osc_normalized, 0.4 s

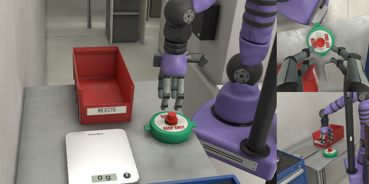R 171 309 966, 0 0 -100, -59 81 0, 44, tips 18 -30 147, 18 30 147, -18 30 147, -18 -30 147. Camera -201 1101 1481, 44 -75 -50, -84 -54 6

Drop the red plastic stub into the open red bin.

[0.042, -0.033, -0.175, 0.008, 0.010, 0.000, 0.31, 0.000, 0.000, 0.000, 0.000, 0.000, 0.000, 0.000, 0.000, 0.000, 0.000, 0.000, 0.000]
